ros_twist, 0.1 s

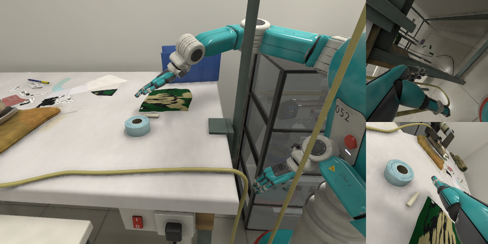R 513 -130 825, 5 16 -99, 100 1 5, 20, tips 37 69 49, 18 95 64, 3 102 67, -12 96 64, -26 81 56. L 207 -7 631, 0 0 -100, -100 0 0, 63, tips 10 8 81, 14 -69 82, 3 -70 83, -8 -70 80, -19 -69 68. Camera 398 357 1058, 9 -85 -52, -100 -9 -3

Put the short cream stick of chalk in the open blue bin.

right_twist: {linear: {x: 0.006, y: 0.005, z: -0.005}, angular: {x: 0.16, y: -0.14, z: -0.76}}
right_gripper: {position: 0.020}
right_thumb: {thumb_x: 0.000, thumb_y: 0.000, thumb_z: 0.000}
right_index: {index_x: 0.000, index_y: 0.000, index_z: 0.000}
right_middle: {middle_x: 0.000, middle_y: 0.000, middle_z: 0.000}
right_ring: {ring_x: 0.000, ring_y: 0.000, ring_z: 0.000}
right_little: {little_x: 0.000, little_y: 0.000, little_z: 0.000}
left_twist: {linear: {x: 0.000, y: 0.000, z: 0.000}, angular: {x: 0.00, y: 0.00, z: 0.00}}
left_gripper: {position: 0.063}
left_thumb: {thumb_x: 0.000, thumb_y: 0.000, thumb_z: 0.000}
left_index: {index_x: 0.000, index_y: 0.000, index_z: 0.000}
left_middle: {middle_x: 0.000, middle_y: 0.000, middle_z: 0.000}
left_ring: {ring_x: 0.000, ring_y: 0.000, ring_z: 0.000}
left_little: {little_x: 0.000, little_y: 0.000, little_z: 0.000}
